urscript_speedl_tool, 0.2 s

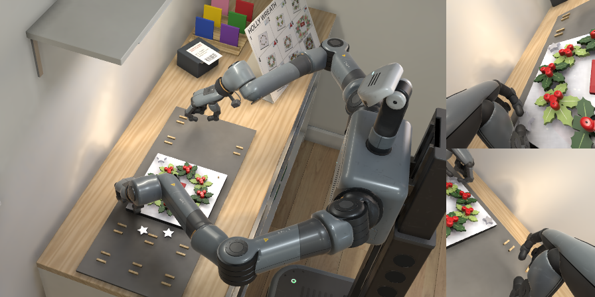R 35 1386 1405, 0 100 0, -100 0 7, 16, tips 17 24 108, 26 68 109, 6 44 74, -13 40 66. L -165 1456 1103, -4 100 0, 53 2 -85, 5, tips 17 -30 107, 25 -58 109, 6 -45 64, -14 -43 57. Base. Camera 1486, 5 73 68, 100 -7 0

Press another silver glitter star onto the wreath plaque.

speedl(in_tool([0.000, 0.000, 0.000, 0.00, 0.00, 0.00]), a=5) # right
rq_move(211) # right
set_thumb([0.000, 0.000, 0.000]) # right
set_index([0.000, 0.000, 0.000]) # right
set_middle([0.000, 0.000, 0.000]) # right
set_ring([0.000, 0.000, 0.000]) # right
speedl(in_tool([-0.001, 0.000, -0.009, 0.00, 0.00, 0.00]), a=5) # left
rq_move(255) # left
set_thumb([0.000, 0.012, 0.003]) # left
set_index([0.000, -0.008, 0.005]) # left
set_middle([0.000, 0.000, 0.000]) # left
set_ring([0.000, 0.000, 0.000]) # left
set_base([0.000, 0.000, 0.00])
